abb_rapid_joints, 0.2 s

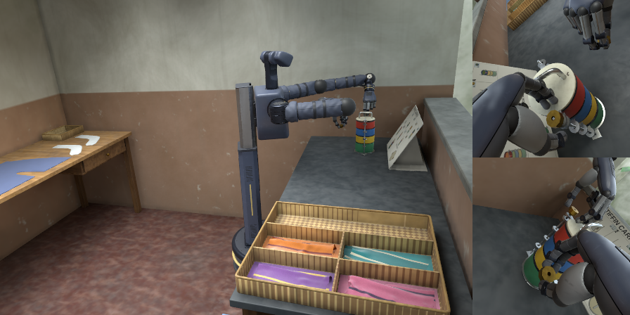R joints 93 11 -98 115 38 -76 89, 470 113 962, 22 11 -97, 87 42 25, 16, tips 15 31 124, 24 62 125, 6 62 125, -10 43 56, -22 42 51. L joints 93 22 -83 35 122 -97 -88, 643 183 1008, -1 0 -100, 27 96 0, 42, tips 15 -18 125, 24 -76 126, 7 -75 125, -10 -41 62, -22 -39 57. Torso joints 653. Base. Camera -105 -2141 1630, -4 94 -34, 100 1 -8
T_ROB_R: MoveAbsJ [93.1,11.1,-98.0,115.3,37.6,-75.6,89.2], vmax, fine, tool0;
T_ROB_R: g_MoveTo 16.3;
T_ROB_R: Set_thumb [15.4,30.9,124.2];
T_ROB_R: Set_index [23.9,62.4,124.8];
T_ROB_R: Set_middle [6.3,62.0,125.2];
T_ROB_R: Set_ring [-10.1,42.9,55.8];
T_ROB_R: Set_little [-21.8,41.6,50.9];
T_ROB_L: MoveAbsJ [92.5,21.8,-83.0,34.9,122.3,-97.3,-87.7], vmax, fine, tool0;
T_ROB_L: g_MoveTo 42.4;
T_ROB_L: Set_thumb [15.1,-18.0,124.5];
T_ROB_L: Set_index [24.0,-75.5,125.9];
T_ROB_L: Set_middle [6.7,-75.4,125.2];
T_ROB_L: Set_ring [-10.4,-40.7,62.5];
T_ROB_L: Set_little [-21.8,-39.5,56.8];
Set_torso [653.2];
Set_base [0.0,0.0,0.0];

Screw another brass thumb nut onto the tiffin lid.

T_ROB_R: MoveAbsJ [93.2,11.0,-98.0,115.3,37.6,-75.7,89.2], vmax, fine, tool0;
T_ROB_R: g_MoveTo 1.1;
T_ROB_R: Set_thumb [18.5,50.9,117.2];
T_ROB_R: Set_index [21.8,49.9,120.9];
T_ROB_R: Set_middle [6.3,55.3,121.8];
T_ROB_R: Set_ring [-10.1,43.6,55.2];
T_ROB_R: Set_little [-21.2,41.2,51.4];
T_ROB_L: MoveAbsJ [92.1,26.1,-82.6,42.8,121.7,-91.5,-79.6], vmax, fine, tool0;
T_ROB_L: g_MoveTo 43.0;
T_ROB_L: Set_thumb [15.2,-17.8,124.5];
T_ROB_L: Set_index [24.0,-75.9,125.9];
T_ROB_L: Set_middle [6.7,-74.8,125.2];
T_ROB_L: Set_ring [-10.4,-40.7,64.4];
T_ROB_L: Set_little [-21.4,-39.3,57.9];
